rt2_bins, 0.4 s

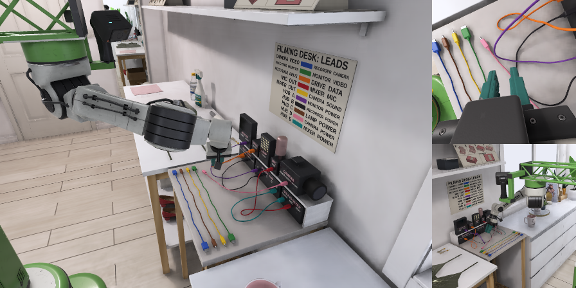R 785 42 916, 10 48 -87, 98 -21 0, 21. Base. Camera 473 -799 1492, 30 82 -48, 94 -35 -1

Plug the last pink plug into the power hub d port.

0 120 156 110 130 127 174 199 128 128 128
